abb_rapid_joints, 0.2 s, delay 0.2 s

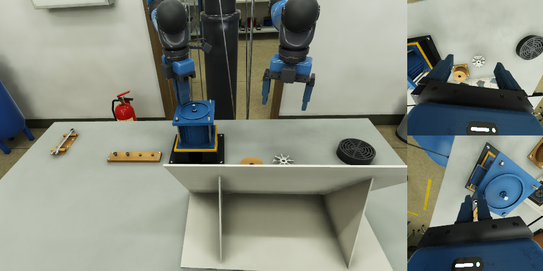R joints -16 0 106 0 -106 68, 418 -118 168, 0 0 -100, 78 62 0, 15. L joints -7 5 101 0 -105 -13, 460 171 169, 0 0 -100, 34 94 0, 94. Torso joints 840. Camera 1042 -4 525, -78 -7 -63, -5 100 -6
T_ROB_R: MoveAbsJ [-16.0,-0.1,105.8,0.2,-105.8,67.6], vmax, fine, tool0;
T_ROB_R: g_MoveTo 15.2;
T_ROB_L: MoveAbsJ [-6.7,4.6,100.5,0.1,-105.1,-13.0], vmax, fine, tool0;
T_ROB_L: g_MoveTo 94.0;
Set_torso [840.1];

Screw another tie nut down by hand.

T_ROB_R: MoveAbsJ [-16.0,-0.1,106.4,0.1,-106.5,55.4], vmax, fine, tool0;
